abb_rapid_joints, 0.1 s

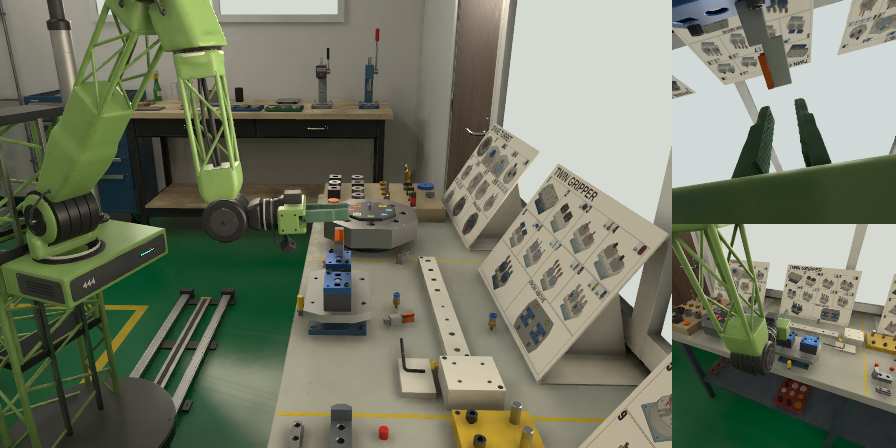R joints 7 36 137 148 85 3, 819 31 200, 91 42 2, -42 91 -2, 27. Torso joints 580. Camera 1154 -875 535, -35 87 -35, 93 37 0
MoveAbsJ [7.4,35.5,137.0,147.9,85.1,2.6], vmax, fine, tool0;
g_MoveTo 26.6;
Set_torso [579.9];

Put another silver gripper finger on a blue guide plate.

MoveAbsJ [10.8,37.0,131.8,132.5,86.7,2.4], vmax, fine, tool0;
